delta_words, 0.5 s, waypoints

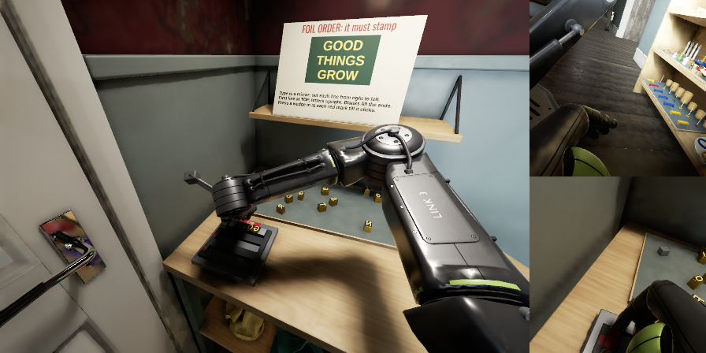R -105 406 437, -35 93 14, 37 0 93, 9, tips 16 30 124, 15 63 125, 7 45 63, -10 43 56, -22 42 51. L -306 898 -331, -18 56 -81, -96 7 26, 96, tips 15 12 123, 21 -106 124, 4 -106 125, -13 -107 122, -28 -104 102. Base. Head -26 31. Camera 1298, 0 51 86, 100 0 0

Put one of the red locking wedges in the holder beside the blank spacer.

R up 5 near 1 open 3t500497500i500504500m500500500r500499500l500500500 L right 0 tipaway 0 B500500500
